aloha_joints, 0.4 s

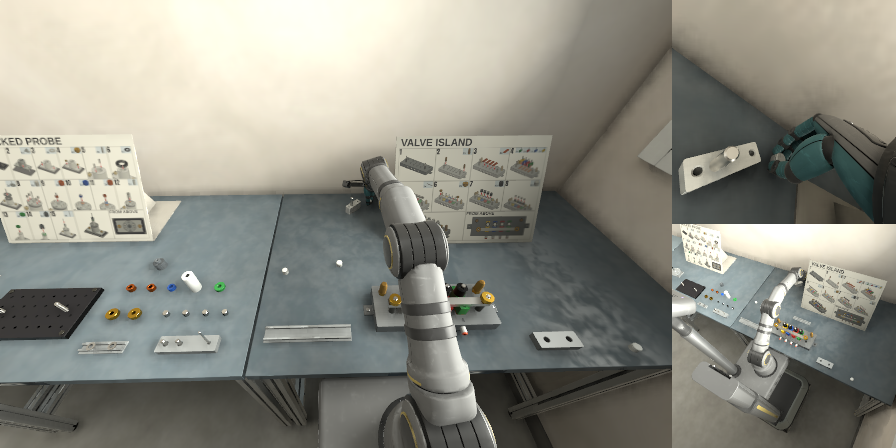R joints -6 48 -4 56 -12 41 27, 691 21 13, 0 0 -100, 96 -27 0, 8, tips 13 29 104, 18 49 105, 3 51 105. Torso joints 424. Base. Camera 22 156 550, 72 -2 -70, -3 -100 0
[-0.109, 0.841, -0.078, 0.978, -0.217, 0.721, 0.463, 0.11, 0.013, 0.029, 0.104, 0.018, 0.049, 0.105, 0.003, 0.051, 0.105, 0.424, 0.000, 0.000, 0.000]

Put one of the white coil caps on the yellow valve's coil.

[-0.112, 0.825, -0.077, 0.978, -0.217, 0.738, 0.462, 0.00, 0.013, 0.035, 0.102, 0.018, 0.044, 0.103, 0.003, 0.048, 0.104, 0.424, 0.000, 0.000, 0.000]
